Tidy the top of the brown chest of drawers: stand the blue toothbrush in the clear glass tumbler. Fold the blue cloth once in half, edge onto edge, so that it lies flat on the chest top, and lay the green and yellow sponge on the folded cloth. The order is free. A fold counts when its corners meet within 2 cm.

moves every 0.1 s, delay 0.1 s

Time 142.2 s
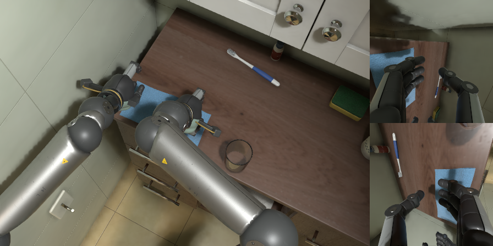C568 R509759362524585547461553425028t500476645i523522647m500522646r477522647e539695271 L469757384526564573530423557028t500524645i523478647m500478646r477478646e403721273

R512489500506506502500t500490500i500510500m500511500r500510500 L495485493500499501500
R519485501509508502500t500488500i500511500m500512500r500511500 L494478491501498502500
R527483502512510503500t500487500i500512500m500512500r500512500 L493470487501498502500
R534482503515513504500t500487500i500512500m500512500r500512500 L490465484501497502500
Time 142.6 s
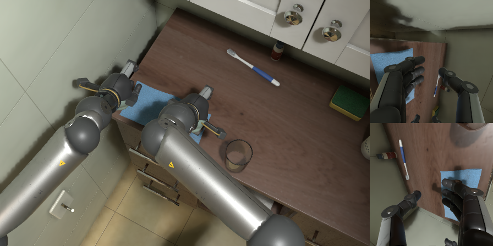C568 R516755363527580553452559435049t500466645i523533647m500533646r477533647e544696267 L467750381523564574530423557028t500524645i523478647m500478646r477478646e403716270

R538483504516514505500t500487500i500513500m500512500r500513500 L488464482501497502500e499486490
R540487504516513506500t500487500i500512500m500512500r500512500e521508482 L488464480501498502500
R543491505515513507500t500487500i500512500m500512500r500512500e522510482 L487464479501498501500
R544493504515513507500t500487500i500512500m500512500r500512500 L487465477501497501500
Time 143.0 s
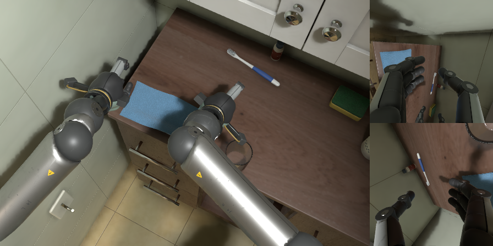C568 R534748366533569564436566461077t500452645i523547647m500547647r477547647e555700259 L462734374519563575530423556028t500524645i523478647m500478646r477478646e401708264

R544497505514513508500t500487500i500512500m500512500r500512500 L488469479
R544501506513512509500t500487500i500512500m500512500r500512500e520515488 L490474482500498502500
R544503506511511509500t500488500i500510500m500510500r500510500e518515488 L492480486
R544503505510511509500t500491499r500507499 L494486489
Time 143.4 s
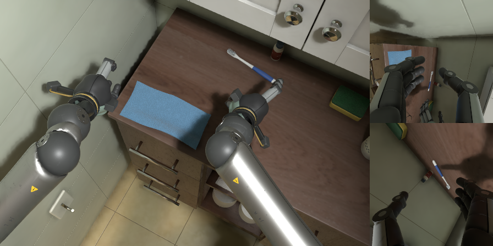C568 R554748369537560571423562488106t500438646i523561647m500561647r477561647e565707254 L457722365515563576530423557028t500524645i523478647m500478646r477478646e399702258

R544506506509511510500i500503499 L495492493
R544508506508511511500t500498499 L498497497
R544510505507511511500
R543510505506512511500
